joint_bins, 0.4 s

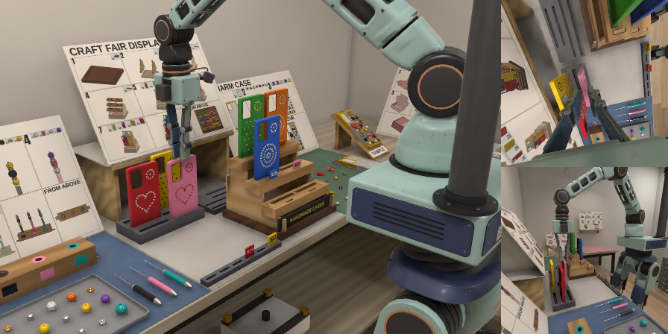R joints -21 45 -16 82 13 55 91, 599 105 190, 0 -1 -100, -100 -1 0, 18. Torso joints 440. Base. Camera -320 854 575, 64 -69 -34, -73 -68 0

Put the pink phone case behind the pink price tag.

129 132 129 132 131 119 128 33 128 128 128 128
